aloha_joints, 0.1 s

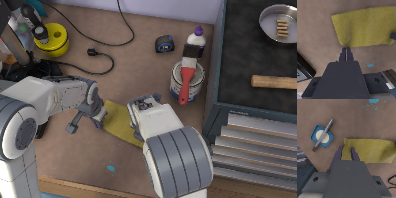R joints -29 20 125 -3 33 -130, 590 -25 30, 4 -1 -100, 33 95 0, 28. L joints -8 18 128 0 34 -9, 605 139 33, 0 0 -100, -28 -96 0, 3. Torso joints 556. Camera 294 -100 924, 44 10 -89, 19 -98 -1
[-0.138, 0.313, 2.237, 0.004, 0.587, -0.150, 0.03, -0.498, 0.352, 2.185, -0.059, 0.573, -2.263, 0.35, 0.556]

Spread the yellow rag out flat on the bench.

[-0.134, 0.334, 2.255, 0.004, 0.548, -0.154, 0.04, -0.498, 0.352, 2.185, -0.059, 0.573, -2.263, 0.35, 0.556]
